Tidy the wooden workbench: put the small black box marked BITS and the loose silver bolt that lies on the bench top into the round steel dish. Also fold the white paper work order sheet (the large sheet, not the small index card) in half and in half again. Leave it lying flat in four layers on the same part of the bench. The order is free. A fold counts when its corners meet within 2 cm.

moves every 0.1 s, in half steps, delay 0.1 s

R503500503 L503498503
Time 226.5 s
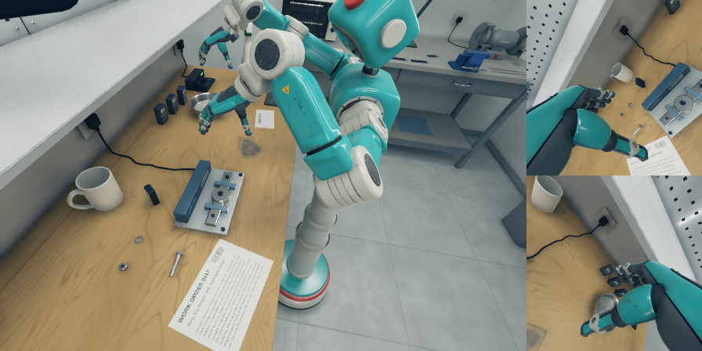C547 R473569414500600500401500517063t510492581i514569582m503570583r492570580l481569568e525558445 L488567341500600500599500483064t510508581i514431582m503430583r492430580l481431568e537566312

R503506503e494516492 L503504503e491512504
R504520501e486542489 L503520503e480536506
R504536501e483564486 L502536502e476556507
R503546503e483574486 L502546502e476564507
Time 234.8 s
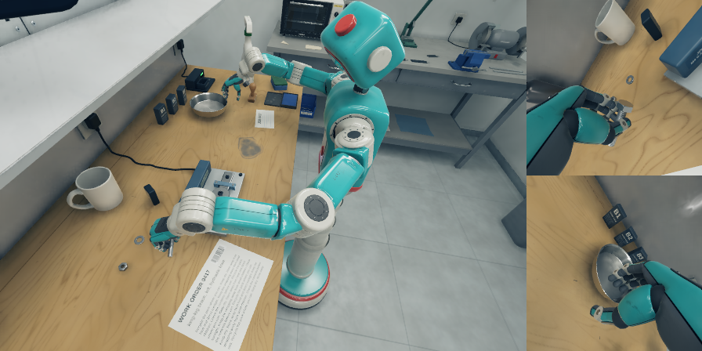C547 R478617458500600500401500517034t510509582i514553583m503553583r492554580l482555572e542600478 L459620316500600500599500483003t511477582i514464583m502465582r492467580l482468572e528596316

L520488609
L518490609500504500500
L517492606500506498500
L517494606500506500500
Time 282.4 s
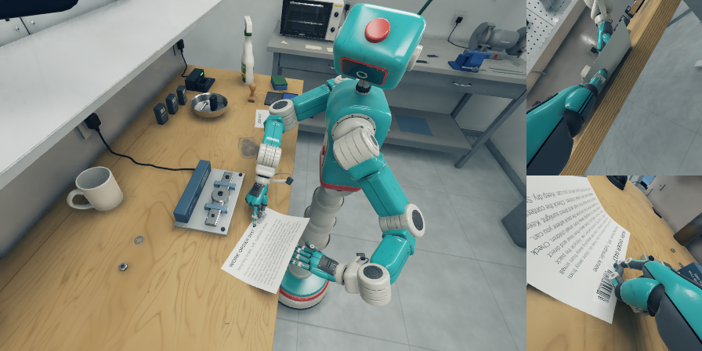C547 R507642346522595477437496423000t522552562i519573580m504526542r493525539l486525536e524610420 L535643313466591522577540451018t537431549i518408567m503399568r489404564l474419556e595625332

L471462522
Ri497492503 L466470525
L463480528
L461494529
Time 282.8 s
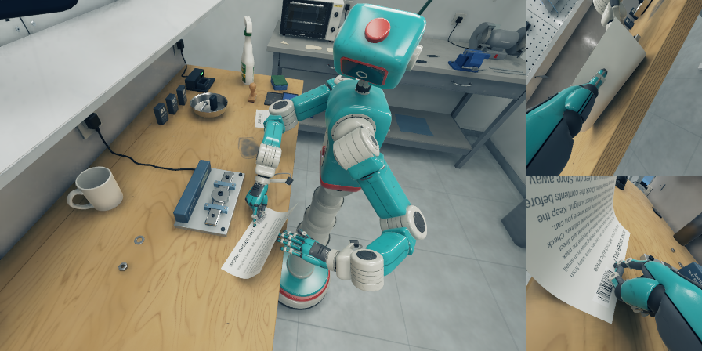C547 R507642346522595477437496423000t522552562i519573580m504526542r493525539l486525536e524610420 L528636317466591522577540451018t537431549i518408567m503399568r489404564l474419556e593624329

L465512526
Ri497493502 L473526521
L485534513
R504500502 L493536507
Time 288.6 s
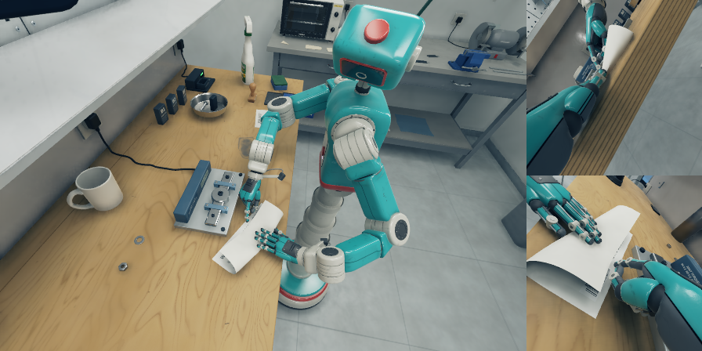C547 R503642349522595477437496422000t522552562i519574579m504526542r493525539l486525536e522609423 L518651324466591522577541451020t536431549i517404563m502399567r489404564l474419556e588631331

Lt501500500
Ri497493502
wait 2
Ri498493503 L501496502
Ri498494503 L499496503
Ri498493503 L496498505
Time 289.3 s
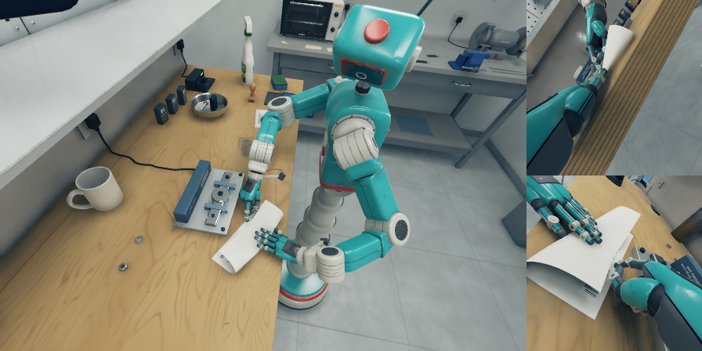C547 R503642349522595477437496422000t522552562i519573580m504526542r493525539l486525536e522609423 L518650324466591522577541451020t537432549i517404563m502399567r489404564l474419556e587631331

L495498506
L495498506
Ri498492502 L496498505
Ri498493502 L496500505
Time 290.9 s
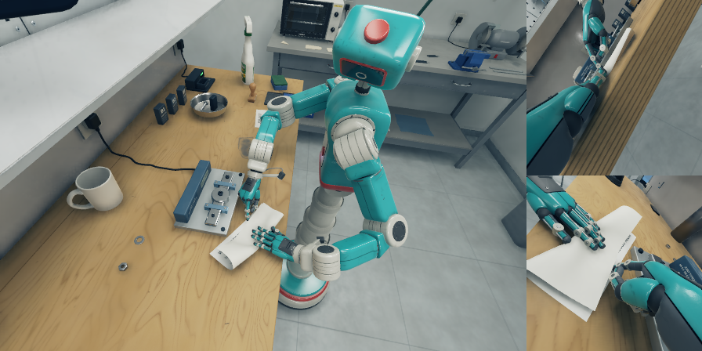C547 R502641349522595477436496423000t522552562i517567582m504526542r493525539l486525536e522608423 L516651325466591522577541451020t536431549i517404563m502399567r489404564l474419556e587631331

R490496471488526508500i501502499 L512498518t500500501
R489500466487530509500i502505498 L515498521m501500500
R491500470488526508500i502506498 L514500517
R497498485493514505500
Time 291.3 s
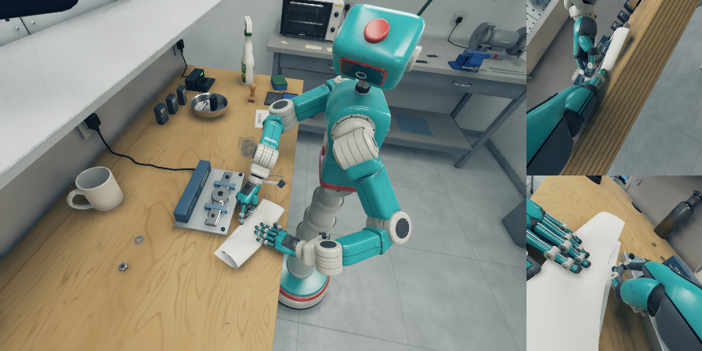C547 R499641342511594466423486437000t522552562i518570581m504526542r493525539l486525536e524609418 L518651329466591522577541451021t537432550i517404563m503399567r489404564l474419556e590631334

R501498497i501503499
hold
hold
R504506502
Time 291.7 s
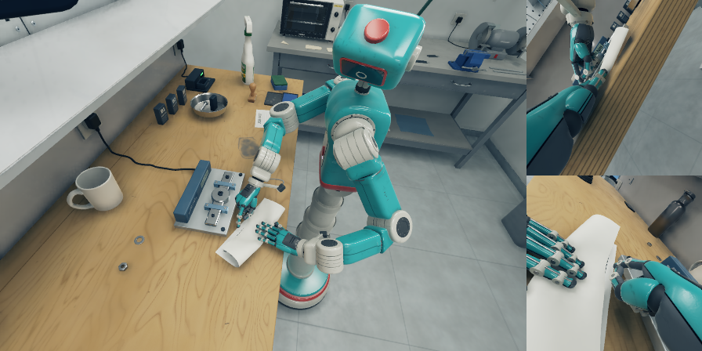C547 R498641342510593465422485439000t522552562i519573580m504526542r493525539l486525536e524610417 L518651329466591522577541451021t537432550i517404563m503398567r489404564l474419556e590631334

R504512502
R504514502
R504512502
R504508502 L502496503
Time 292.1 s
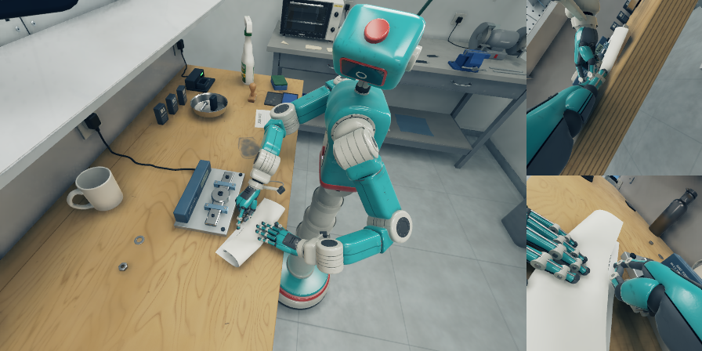C547 R499643342510593465422485439000t522552562i520574580m504526542r493525539l486525536e525611417 L518651329466591522577541451021t537432550i517404563m503398567r489404564l474419556e590631334

L501494502
Ri499498501 L499496503
Ri498498501 L498498504
Ri498497501 L496498505
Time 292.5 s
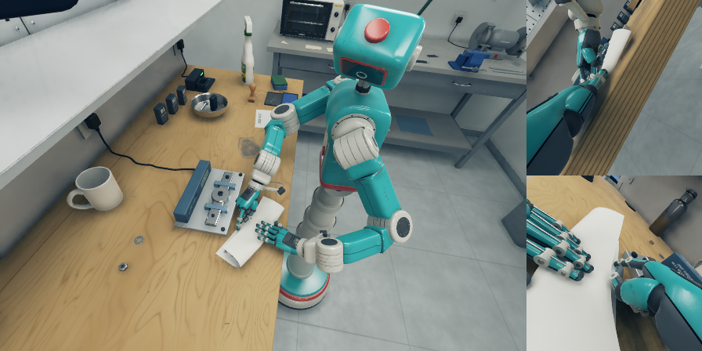C547 R499644342510593465422485439000t522552562i520575579m504526542r493525539l486525536e525611417 L518650329466591522577541451021t536432550i517404563m503398567r489404564l474419556e589631333

L496498505
Ri498497502 L496500505
L496500505
Ri498496502 Lt500500499
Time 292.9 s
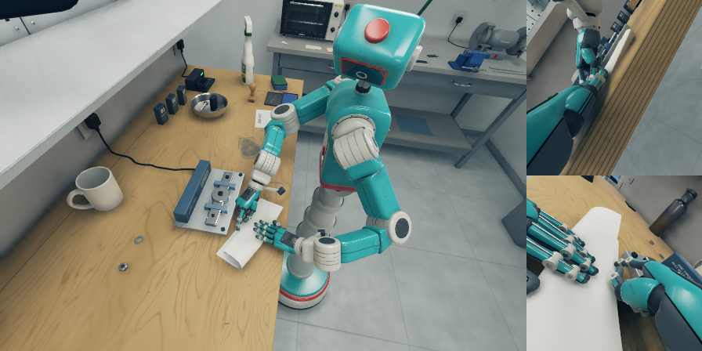C547 R499644342509593465422485439000t522552562i520575579m504526542r493525539l486525536e525611417 L517651330466591522577541451021t537432550i517404563m503398567r489404564l474419556e589631333

Ri498496502
hold
Ri497496502
Ri497495502
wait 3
Ri497494502 L502484503
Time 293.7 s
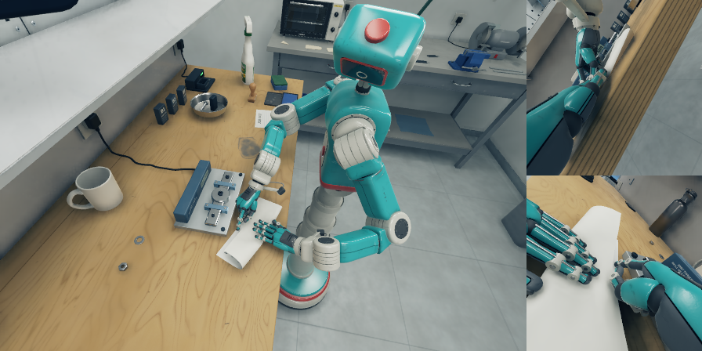C547 R499644342509593465423485439000t522552562i519575579m504526542r493525539l486525536e525611417 L517651330466591522577541451021t537432549i517404563m503398567r489404564l474419556e589631333

L504468502
L504454499
Ri497493502 L502446492t499499500
Ri497492502 L489454466
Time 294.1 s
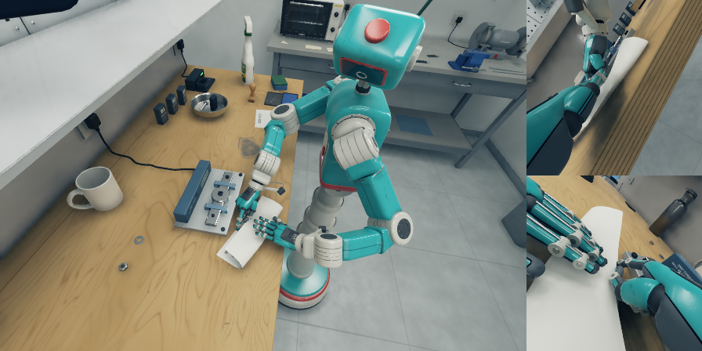C547 R499644342509593465423485439000t522552562i519575579m504526542r493525539l486525536e525611417 L517645330466591522577541451021t537432549i517404563m503398567r489404564l474419556e589629331

Ri497491502 L475470442501502502500
L466482429
L468486432
Ri498490503 L481490457t501501500
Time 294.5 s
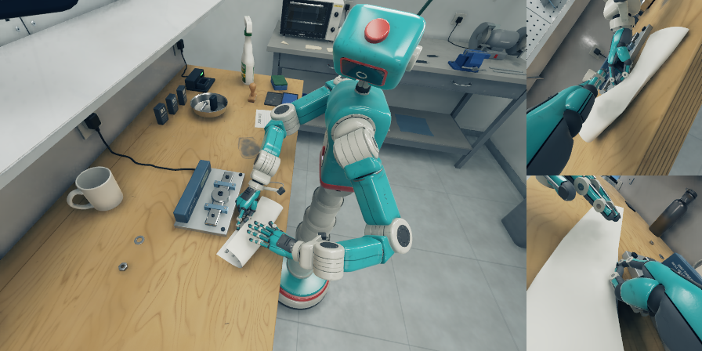C547 R499644342509593465423485439000t522552562i519574579m504526542r493525539l486525536e525611417 L511638317466591523577541451020t536431549i517404563m503398567r489404564l474419556e580625321

hold
L503498501
Ri497490503
Ri497491503 Lt500500501
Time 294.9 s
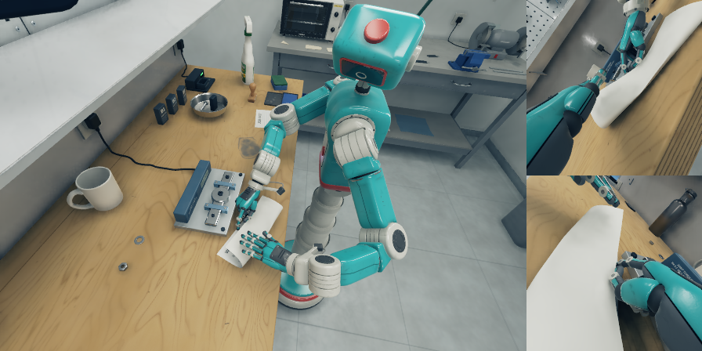C547 R498644342509593465422485439000t522552562i519573579m504526542r493525539l486525536e525611417 L509637313465591523576541451021t537432549i517404563m503398567r489404564l474419556e578625319

Lt499499501
Lt499500500
hold
hold
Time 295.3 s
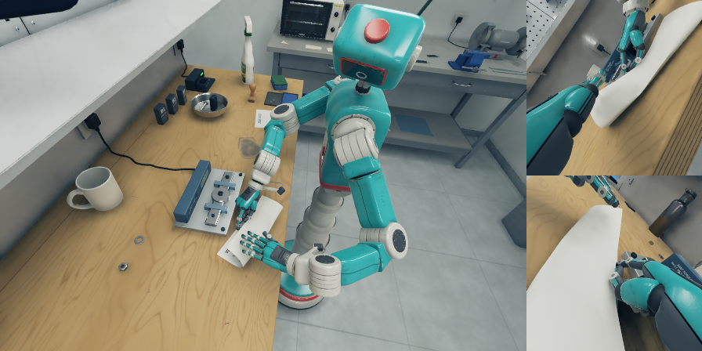C547 R499644342509593465422484439000t522552562i519573580m504526542r493525539l486525536e525611417 L509637313465591523577541451021t536431549i517404563m503398567r489404564l474419556e578625319

Ri497490503 L503520501
L503540501
L502540503
L499530506
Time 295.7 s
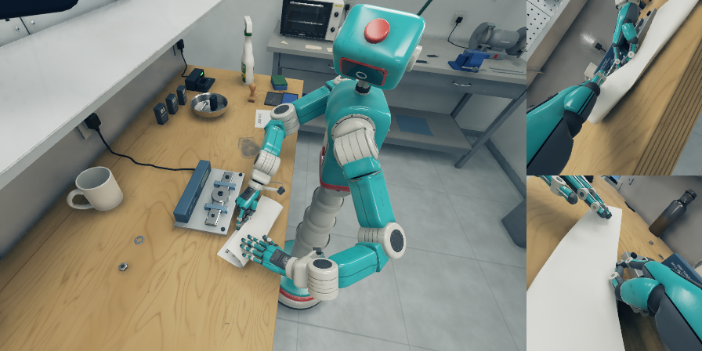C547 R499643342509593465422484439000t522552562i519573580m504526542r493525539l486525536e525611417 L509643313466591523577541451021t536432549i517404563m503398567r489404564l474419556e578627321

L496524505
L498522504
Ri498490503 L499520506
L499518506
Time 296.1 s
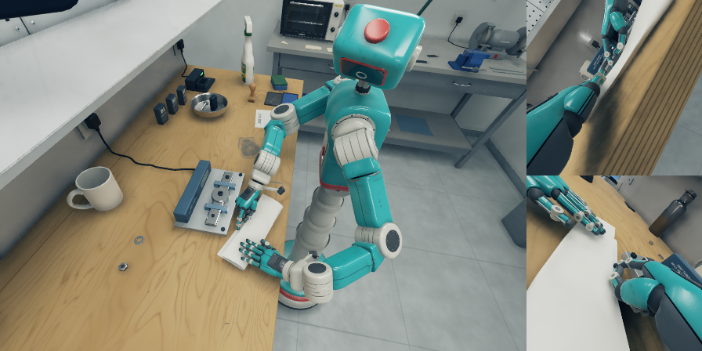C547 R499643342509593465422484439000t522552562i519573580m504526542r493525539l486525536e525611417 L508648314465591523576541451021t536432549i517404563m503398567r489404564l474419556e577629322

L498512504
L498506504
Ri497490503 L496500505
hold
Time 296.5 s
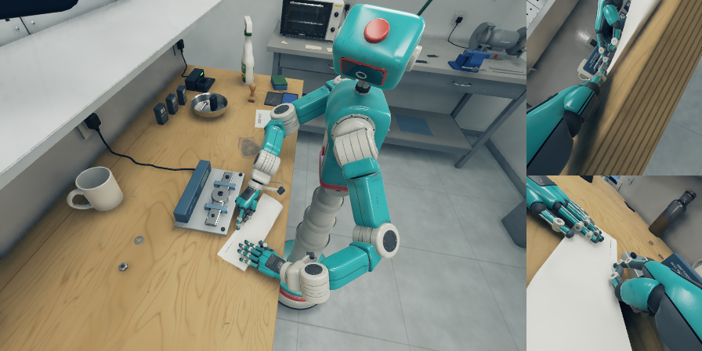C547 R498643342509593465422484439000t522552562i519573580m504526542r493525539l486525536e525611417 L507650314465591523577541451021t536432549i517404563m503398567r489404564l474419556e577629323

L501498504
hold
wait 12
L501500502
hold
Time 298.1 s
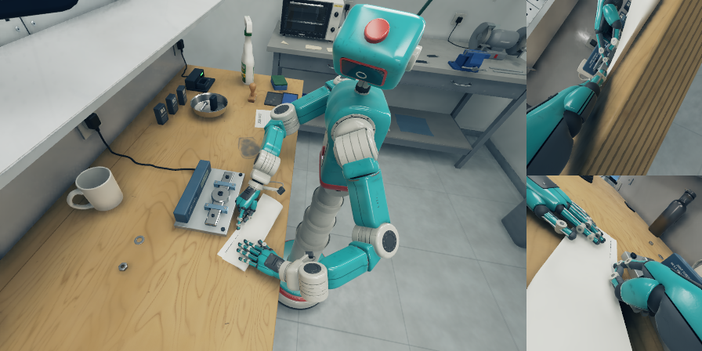C547 R498643342509593464422484439000t522552562i519572580m504526542r493525539l486525536e525611417 L507650315465591523577541451021t536432549i517404563m503398567r489404564l474419556e576629323

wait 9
Ri497491502
hold
hold
hold
hold
L504492502
L504486499498502501500
L511488495495502503500
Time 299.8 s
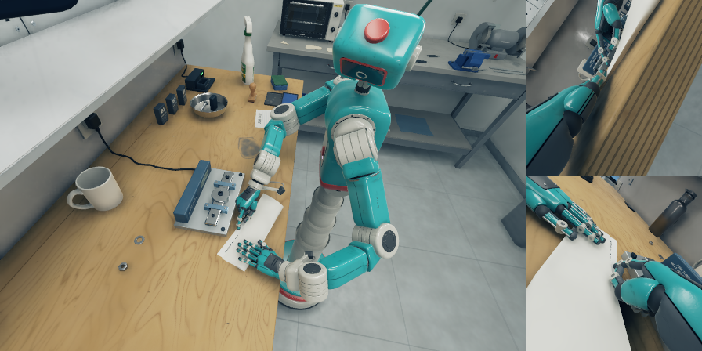C547 R499643342509593465422484439000t522552562i519572580m504526542r493525539l486525536e525611417 L507650315465591523576541450021t536432549i517404563m503398567r489404564l474419556e576629322

Ri498491503 L515494490489500505500
L517500486482500510500
L514504485480502514500
L507506493
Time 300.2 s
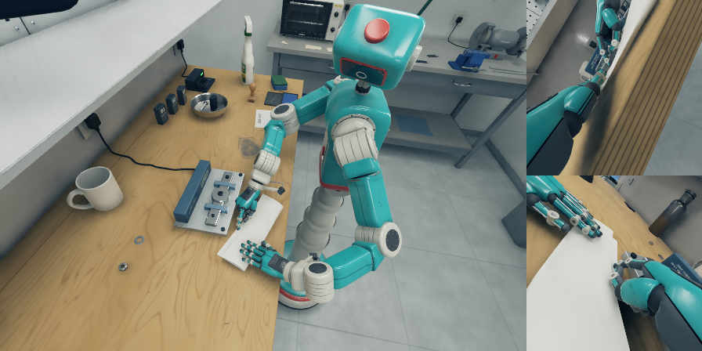C547 R499643342509593465422484439000t522552562i519572580m504526542r493525539l486525536e525611417 L510649312461591514574540446021t536432549i517404563m503398567r489404564l474419556e579629324

Ri497491503 L502508499495500503500
L498504504
L495500506
Ri497492502 L493500507
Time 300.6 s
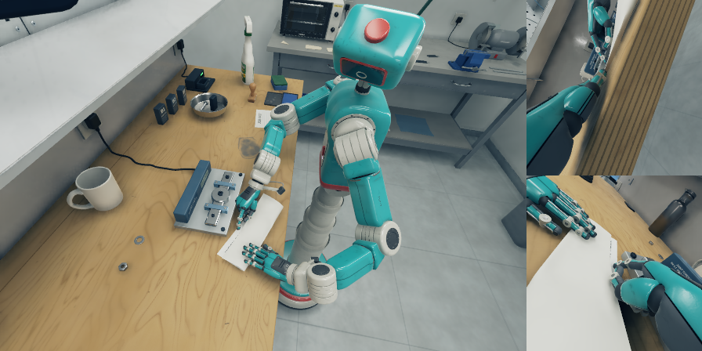C547 R499643342509593464422484439000t522552562i519572581m504526542r493525539l486525536e525611417 L509650311458590511573540444021t536432549i517404563m503398567r489404564l474419556e578630324

Ri497491502 L495500506
L498498504
Ri497492502
L502498503
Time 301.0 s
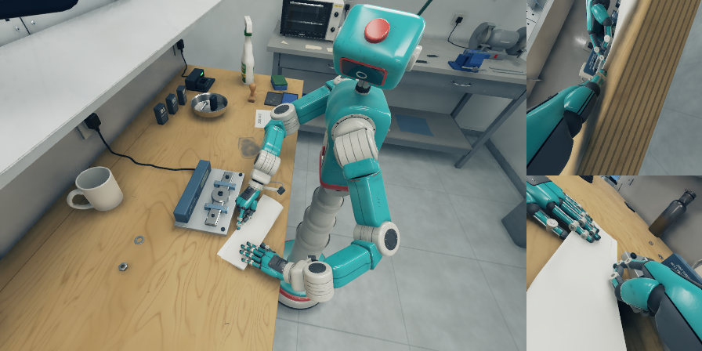C547 R499643342509593464422484439000t522552562i519572580m504526542r493525539l486525536e525611417 L508650312458590511573540444021t536432549i517404563m503398567r489404564l474419556e578630324

hold
hold
Ri498492503
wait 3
Ri497493502 L499498503
L496498505
hold
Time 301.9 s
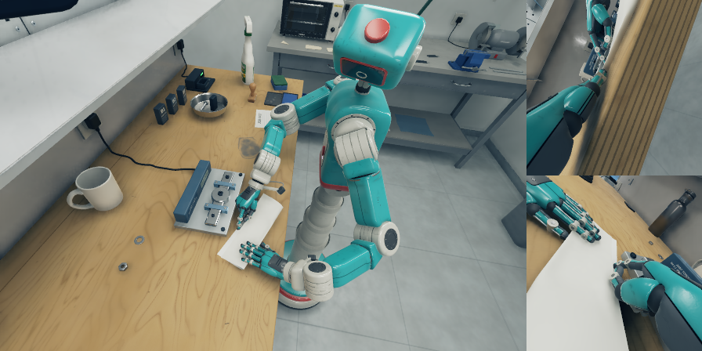C547 R499643342509593464422484439000t522552562i519572580m504526542r493525539l486525536e525611417 L508650313458590511573540444021t536432549i517404563m503398567r489404564l474419556e578630324

L499500503502500499500
L503504505512500492500
L506506508520498486500
L505504507517498489500
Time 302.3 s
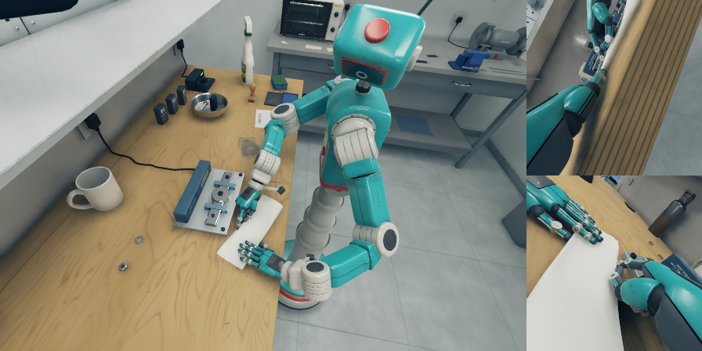C547 R499643342509593464423484439000t522552562i519572580m504526542r493525539l486525536e525611417 L508651313462591516574541447021t536432549i517404562m503398567r489404564l474419556e577630324

hold
Ri498493502 Lt500499500
Li500501501
Lt499499500m500501501
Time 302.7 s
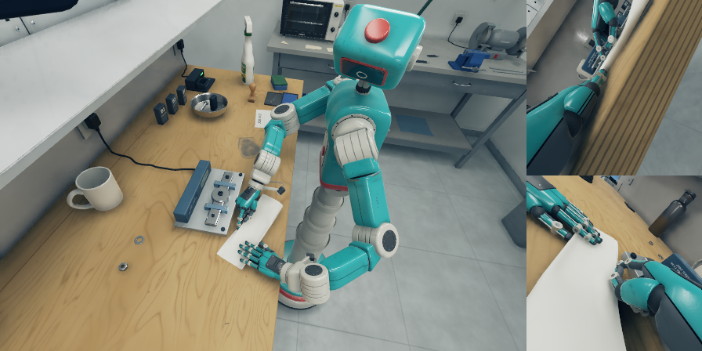C547 R499643342509593464422484439000t522552562i519572580m504526542r493525539l486525536e525611417 L508651314465591521576541449021t537431549i518404562m503398566r489404564l474419556e576630323

Lt499500500i500502501
Li500501501
Lm499501502
hold
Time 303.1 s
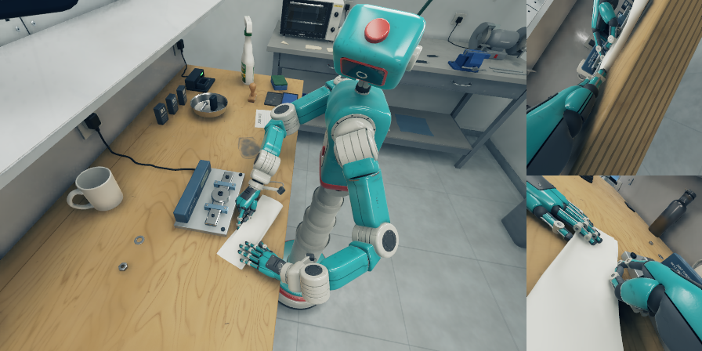C547 R499643342509593465422484439000t522552562i519572580m504526542r493525539l486525536e525611417 L508651314465591521576541449020t536431549i517405563m503398566r489404564l474419556e577630323

hold
Lm500502502
Li500501502
hold
